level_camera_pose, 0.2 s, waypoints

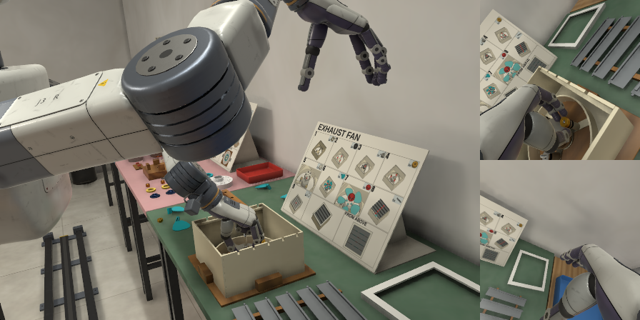R 153 86 677, 0 100 0, 98 0 17, 96, tips 15 -12 123, 21 106 124, 4 106 125, -13 107 122, -28 104 102. L -31 481 854, 3 100 6, -100 4 -1, 19, tips 16 -30 124, 24 -64 125, 6 -63 125, -10 -43 56, -22 -41 51. Base. Camera 1346, -2 29 96, 100 8 0
R538521419500600500598500517096t500500500i500500500m500500500r500500500l500500500 L492620463503600506400504499019t500500500i500500500m500500500r500500500l500500500 B500500500

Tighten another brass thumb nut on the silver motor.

R538522419 L492620463500599513411506454021i500499500m500498500r500501504l500502504
